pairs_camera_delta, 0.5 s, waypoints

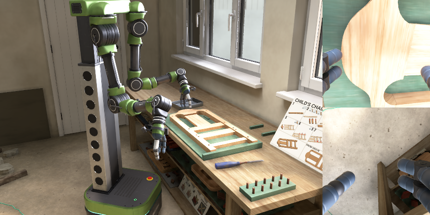R -9 217 1453, 4 95 32, 26 -32 91, 52, tips 0 -35 145, 12 34 147, -12 34 146. L 180 -11 2193, 8 99 15, 33 11 -94, 98, tips 0 65 146, 12 -50 149, -12 -51 148. Base. Camera 774, -3 -95 -32

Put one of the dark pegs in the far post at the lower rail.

R: position x=+0 y=+0 z=+0 grip=+1 thumb thumb_x=+0 thumb_y=+0 thumb_z=+0 index index_x=+0 index_y=+0 index_z=+0 middle middle_x=+0 middle_y=+0 middle_z=+0 | L: position x=-40 y=-45 z=+47 rotation rx=+4.1 ry=-14.9 rz=-2.0 grip=+13 thumb thumb_x=+0 thumb_y=+0 thumb_z=+0 index index_x=+0 index_y=-14 index_z=-2 middle middle_x=+0 middle_y=-12 middle_z=-2 | base forward=+0 left=+0 turn_left=+0.0
